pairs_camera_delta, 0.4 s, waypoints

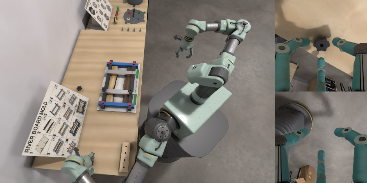R 338 -283 1054, 1 44 90, 91 -37 17, 64, tips 0 -40 147, 35 20 147, -35 20 146. L -298 446 858, 2 44 90, 45 -81 38, 55, tips 0 36 147, 31 -18 146, -31 -18 147. Base. Camera 1002, -1 -43 -90

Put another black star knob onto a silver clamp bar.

R: position x=+1 y=-1 z=+1 rotation rx=+0.2 ry=-0.1 rz=-0.7 grip=-1 thumb thumb_x=+0 thumb_y=-1 thumb_z=-1 index index_x=+0 index_y=+0 index_z=+0 middle middle_x=-1 middle_y=+0 middle_z=+0 | L: position x=+1 y=+9 z=+19 rotation rx=+0.0 ry=-0.1 rz=+0.1 grip=+1 thumb thumb_x=+0 thumb_y=+0 thumb_z=-1 index index_x=+0 index_y=+0 index_z=+0 middle middle_x=+0 middle_y=+0 middle_z=+0 | base forward=+0 left=+0 turn_left=+0.0
